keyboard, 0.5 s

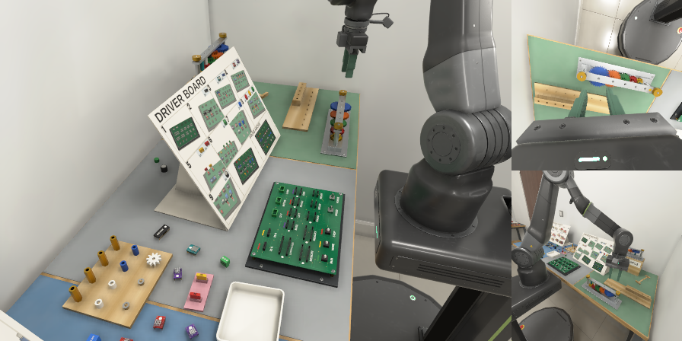R 285 396 1003, -1 100 1, 5 1 -100, 35. Camera 1372, 0 62 79, 100 -1 0

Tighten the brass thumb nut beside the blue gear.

> a14 r36 s54 e14 z75
